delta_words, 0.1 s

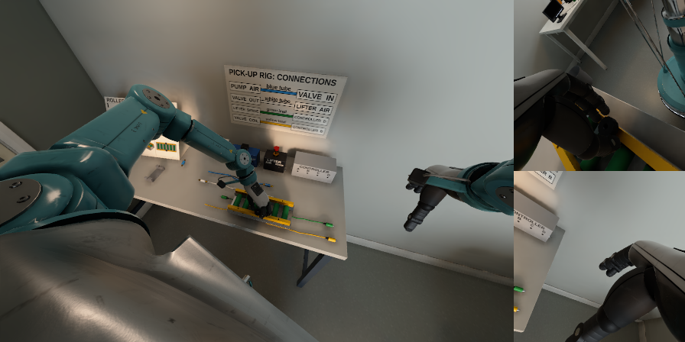R 336 320 199, 0 100 0, 57 0 82, 96, tips 15 -12 123, 21 106 124, 4 106 125. L 5 593 340, -1 100 0, -76 -1 65, 31, tips 16 -23 125, 24 -68 125, 6 -69 125. Base. Head 35 47. Camera 667, 0 73 68, 100 0 0

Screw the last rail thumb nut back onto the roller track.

R right 1 L right 1 up 1 ccw 22 tipright 1 open 3t499501500i500497500m500498500 B500500500
